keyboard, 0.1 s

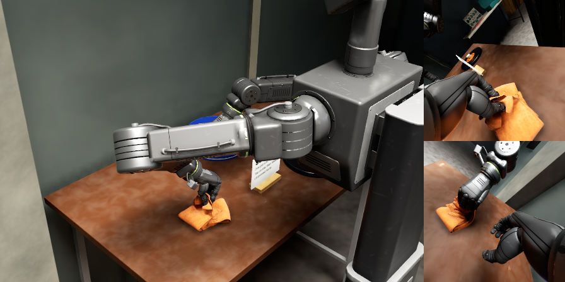R 29 812 1271, 0 100 0, -89 0 -46, 36, tips 13 15 105, 18 64 105, 3 64 105, -10 64 102, -23 66 92. L 6 887 1125, 0 100 0, -87 0 -50, 1, tips 14 -25 105, 18 -39 104, 3 -38 105, -11 -38 102, -23 -40 91. Base. Camera 952, 1 52 85, 100 -1 0

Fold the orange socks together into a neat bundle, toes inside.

L> d3 f6 x1
